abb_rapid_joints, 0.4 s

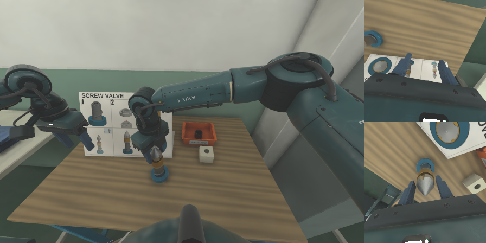R joints 107 -6 -104 85 -71 76 30, 380 113 139, 0 0 -100, 84 -54 0, 50. L joints 105 79 -92 119 -81 100 -144, 363 352 193, 0 0 -100, 9 100 0, 66. Torso joints 354. Base. Camera 116 5 495, 79 4 -61, 5 -100 0
T_ROB_R: MoveAbsJ [106.9,-5.7,-104.3,85.4,-71.3,76.0,29.5], vmax, fine, tool0;
T_ROB_R: g_MoveTo 50.2;
T_ROB_L: MoveAbsJ [104.6,79.1,-91.8,119.2,-81.5,99.6,-144.3], vmax, fine, tool0;
T_ROB_L: g_MoveTo 66.0;
Set_torso [353.6];
Set_base [0.0,0.0,0.0];

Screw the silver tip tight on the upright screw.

T_ROB_R: MoveAbsJ [103.9,-5.1,-101.3,85.5,-74.9,78.9,-18.3], vmax, fine, tool0;
